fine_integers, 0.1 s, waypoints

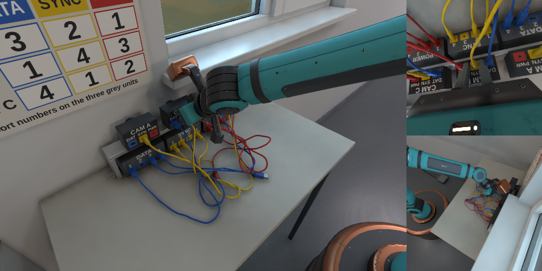R 628 518 119, 66 22 -71, -31 95 0, 22. Camera 131 655 506, 70 -26 -66, -37 -93 -3
62844,51818,11927,-3734,23424,1539,2173

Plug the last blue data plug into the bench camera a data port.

57788,49666,13762,-3703,23382,1574,2173
